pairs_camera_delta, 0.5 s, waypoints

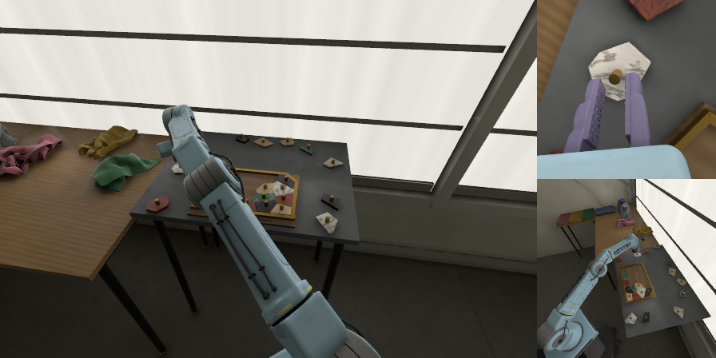R -311 -83 950, -23 47 85, 83 -35 43, 21. Base. Head -27 40. Camera 1446, 0 -77 -64

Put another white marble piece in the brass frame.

position x=-7 y=+25 z=+14 rotation rx=+0.5 ry=+0.3 rz=+0.4 | base forward=+0 left=+0 turn_left=+0.0
